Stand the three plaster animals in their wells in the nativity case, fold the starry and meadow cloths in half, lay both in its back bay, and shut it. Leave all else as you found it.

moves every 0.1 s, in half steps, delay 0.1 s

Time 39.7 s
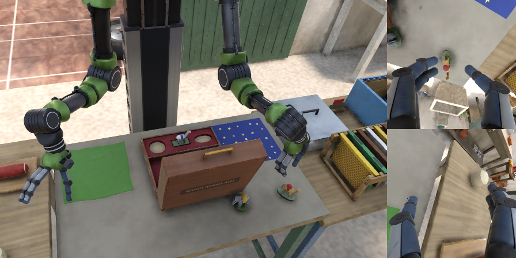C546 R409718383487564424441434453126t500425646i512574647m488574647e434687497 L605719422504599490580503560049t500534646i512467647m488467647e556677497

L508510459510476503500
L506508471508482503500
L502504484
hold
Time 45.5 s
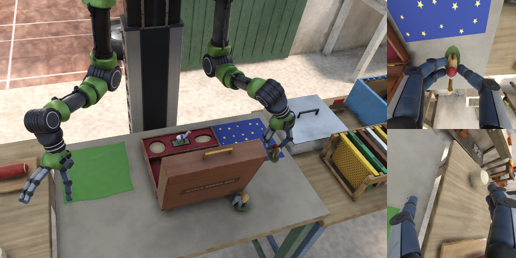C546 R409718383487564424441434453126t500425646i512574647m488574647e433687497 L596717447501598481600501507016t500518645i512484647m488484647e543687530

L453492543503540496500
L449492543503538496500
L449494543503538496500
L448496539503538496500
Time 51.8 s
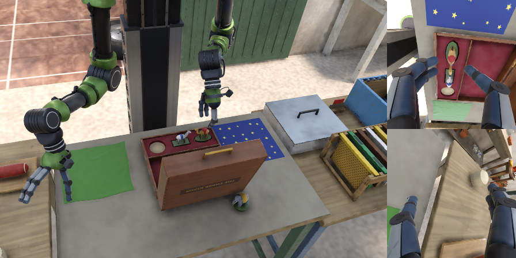C546 R409718383487564424441434453126t500425646i512574647m488574647e433687497 L533713474496600498533500405049t500534645i512467647m488467647e548679573

L519494497496466512500
L526500492496458514500
L532504489496456514500
L537504485494456513500
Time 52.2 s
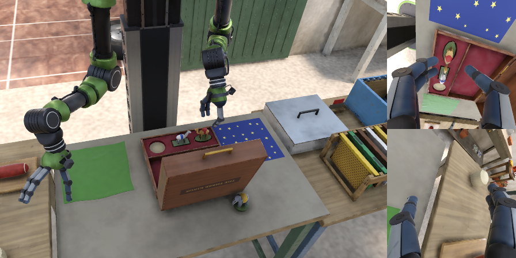C546 R409718383487564424441434453126t500425646i512574647m488574647e433687497 L537712473490599495551501414049t500534645i512467647m488467647e546679573

L539504484494456513500
L539504484494456513500
L537504483494454513500
L537502483494456513500
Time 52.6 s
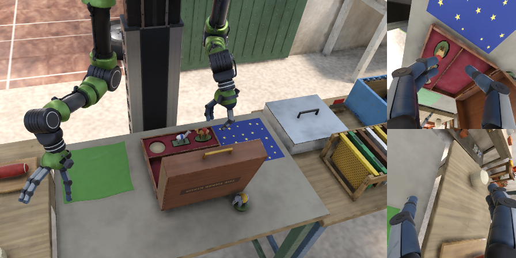C546 R409718383487564424441434453126t500425646i512574647m488574647e433687497 L543713470483598488572504431049t500534645i512467647m488467647e541680572

L535498483492456515500
L535496483490456515500
L535498483490456515500
L535500483490456513500
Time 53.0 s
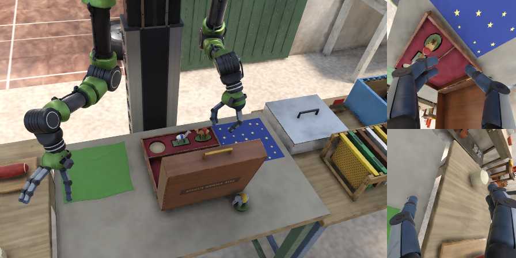C546 R409718383487564424441434453126t500425646i512574647m488574647e433687497 L549713466479595478587508452049t500534645i512467647m488467647e537681570

L535502481492456513500
L537500479490456513500
L540496478490456515500
L541498480490456515500
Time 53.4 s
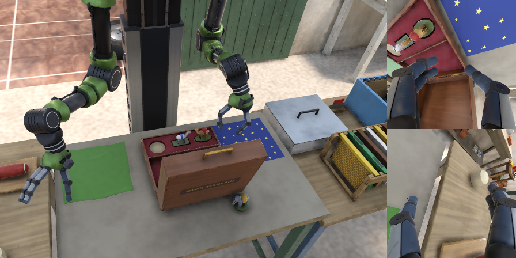C546 R409718383487564424441434453126t500425646i512574647m488574647e433687497 L555713462478592467596514476049t500534645i512467647m488467647e534682567

L541500482490458515500
L541500482488458512500
L541498482488456512500
L543498480488456512500
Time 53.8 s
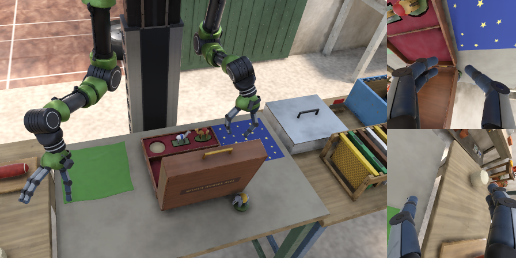C546 R409718383487564424441434453126t500425646i512574647m488574647e433687497 L562712458480587456598522500049t500534645i512467647m488467647e532683563

L546498479488456512500
L546496477486458512500
L544496476486456512500
L544498474486458514500
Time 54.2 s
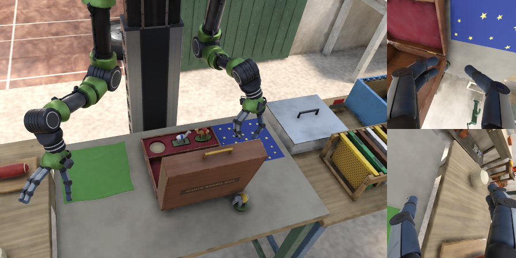C546 R409718383487564424441434453126t500425646i512574647m488574647e433687497 L570712454487582445593530523049t500534645i512467647m488467647e531684559

L544498474487458516500
L544498474487458516500
L547496473485458516500
L547498471485458516500
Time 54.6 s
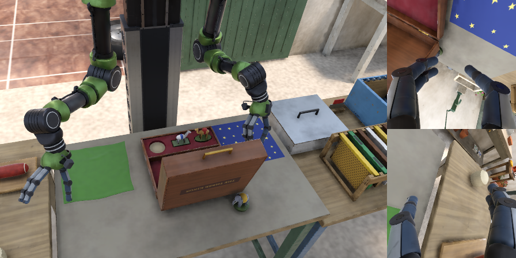C546 R409718383487564424441434453126t500425646i512574647m488574647e433687497 L578712448495577436581541543049t500534645i512467647m488467647e532685553

L549498471485458518500
L547498469485460518500
L549496469487460518500
L549496467487460518500
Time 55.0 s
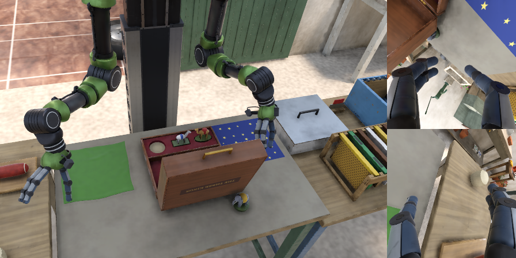C546 R409718383487564424441434453126t500425646i512574647m488574647e433687497 L587711443504570429563553556049t500534645i512467647m488467647e534686547

L551494467487460520500
L553494468487460520500
L554492466487460522500
L552492465487460522500
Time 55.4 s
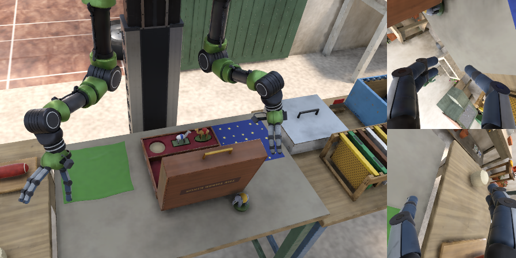C546 R409718383487564424441434453126t500425646i512574647m488574647e433687497 L596710436513566426541565564049t500534645i512467647m488467647e538687539

L550494465487460522500
L550494465489460523500
L550494463489462523500
L550494463490462523500
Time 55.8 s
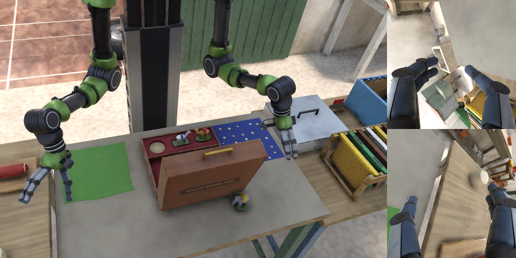C546 R409718383487564424441434453126t500425646i512574647m488574647e433687497 L605709430523562425516574566049t500534645i512467647m488467647e544687530

L550494465490462523500
L547492467490462525500
L543492468490462525500
L537492467492462525500
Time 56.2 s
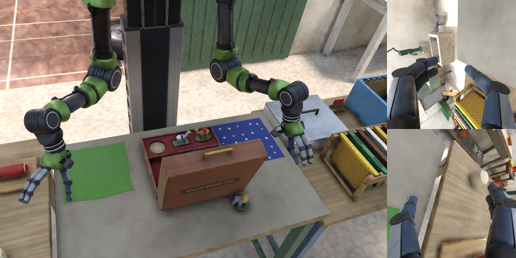C546 R409718383487564424441434453126t500425646i512574647m488574647e433687497 L614709423531562428490578562049t500534645i512467647m488467647e550685522

L533494469494460525500
L529496466496462528500
L527500466496462528500
L525500465498462528500
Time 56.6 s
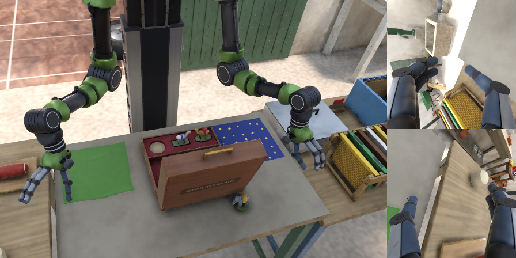C546 R409718383487564424441434453126t500425646i512574647m488574647e434687497 L620708417537565433464576554049t500534645i512467647m488467647e556683514

L521500467498462528500
L517500468500464528500
L512502472502466529500
L507502483503476521500
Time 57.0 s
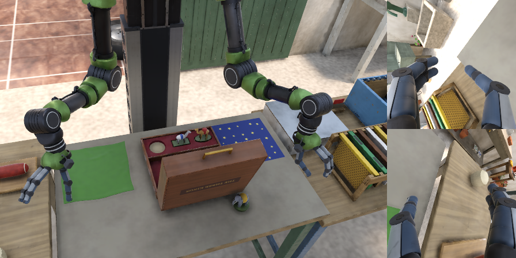C546 R409718383487564424441434453126t500425646i512574647m488574647e434687497 L624709411540571442440568542049t500534645i512467647m488467647e562679505

hold
hold
L500496502
hold
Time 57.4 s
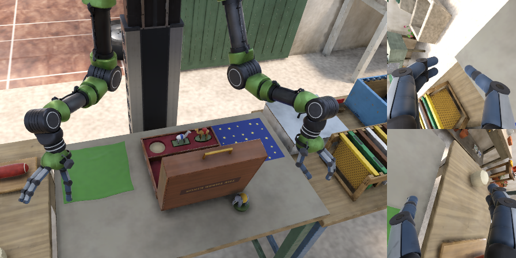C546 R409718383487564424441434453126t500425646i512574647m488574647e434687497 L625709410539574446432563538049t500534645i512467647m488467647e565677502

hold
hold
L497502491502490510500
L495506481505478521500
L492508474506470529500
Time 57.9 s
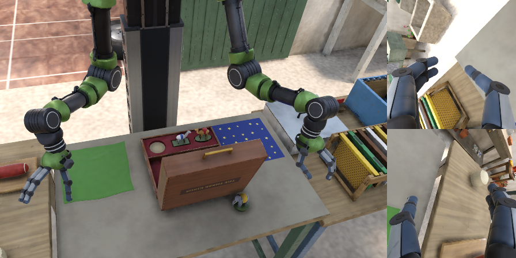C546 R409718383487564424441434453126t500425646i512574647m488574647e434687497 L625709410539575447431562537049t500534645i512467647m488467647e566676501

L489508476507466531500
L485506480511468532500
L480504485513468532500
L476502486515470533500
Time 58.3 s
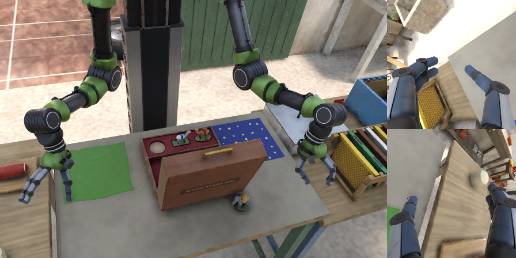C546 R409718383487564424441434453126t500425646i512574647m488574647e434687497 L623711406535583456417549527049t500534645i512467647m488467647e570672494

L470502487517472533500
L464502484517472533500
L458504482517474533500t500503500i500497500m500497500
L454502481519474533500
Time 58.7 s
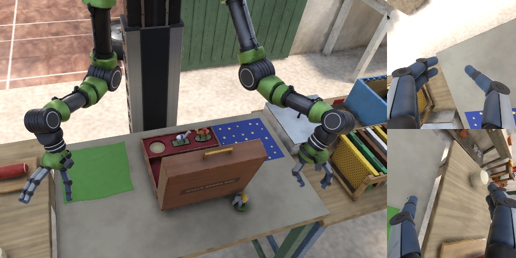C546 R409718383487564424441434453126t500425646i512574647m488574647e434687497 L618712403523593472405527513049t500534645i512467647m488467647e573666487

L450496480522476532500t500504500i500496500m500496500
L442490485525476532500t500508500i500492500m500492500
L435484488525478532500t500504500i500496500m500496500
L429480491527480532500t500510500i500490500m500490500
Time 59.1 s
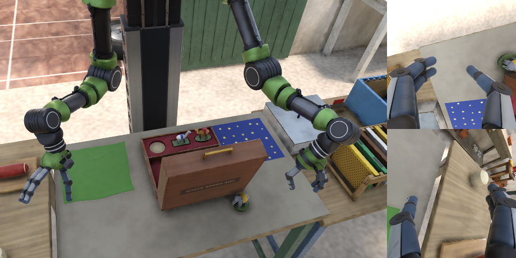C546 R409718383487564424441434453126t500425646i512574647m488574647e434687497 L609712400507599487400507500058t500538645i512463647m488463647e576659480

L424476493527480532500t500503500i500496500m500496500
L422478492528482530500t500511500i500489500m500489500
L420484492526482526500t500509500i500491500m500491500
L422492494523486520500
